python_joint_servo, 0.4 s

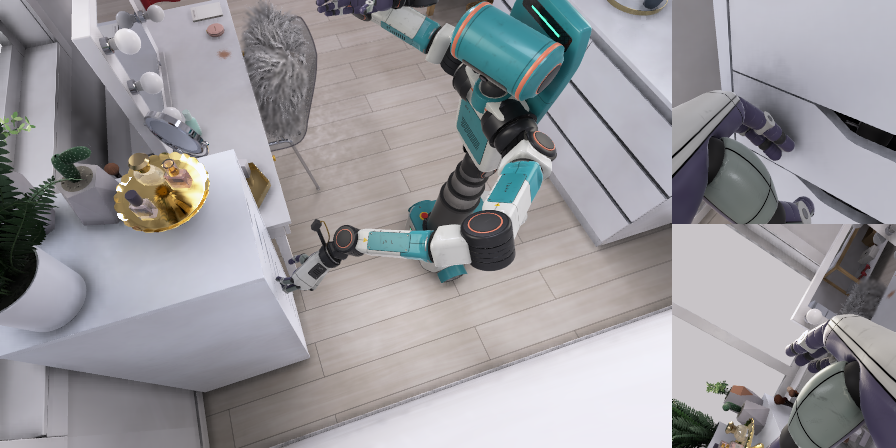R joints 111 50 -42 136 -137 99 -21, 459 -145 498, 77 62 13, 63 -77 -8, 93, tips 15 -10 122, 21 103 119, 4 105 123, -13 105 119, -28 101 98. L joints -58 138 44 90 39 -35 151, 746 242 35, 52 -47 -71, -68 -74 0, 45, tips 15 -17 122, 23 -76 123, 6 -78 123, -9 -31 78, -19 -32 70. Torso joints 268. Camera 705 625 1018, -12 -44 -89, -95 30 -2
right.servo_j([1.940, 0.868, -0.740, 2.374, -2.384, 1.734, -0.369])
right.gripper.move(0.093)
right.move_thumb(0.015, -0.010, 0.122)
right.move_index(0.021, 0.103, 0.119)
right.move_middle(0.004, 0.105, 0.123)
right.move_ring(-0.013, 0.105, 0.119)
right.move_little(-0.028, 0.101, 0.098)
left.servo_j([-1.019, 2.417, 0.768, 1.573, 0.680, -0.613, 2.640])
left.gripper.move(0.045)
left.move_thumb(0.015, -0.017, 0.122)
left.move_index(0.023, -0.076, 0.123)
left.move_middle(0.006, -0.078, 0.123)
left.move_ring(-0.009, -0.031, 0.078)
left.move_little(-0.019, -0.032, 0.070)
torso.move(0.268)

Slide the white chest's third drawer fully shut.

right.servo_j([1.938, 0.869, -0.740, 2.373, -2.385, 1.731, -0.369])
left.servo_j([-1.026, 2.429, 0.768, 1.552, 0.687, -0.601, 2.634])
left.gripper.move(0.049)
left.move_index(0.026, -0.084, 0.123)
left.move_ring(-0.009, -0.031, 0.077)
left.move_little(-0.018, -0.033, 0.070)
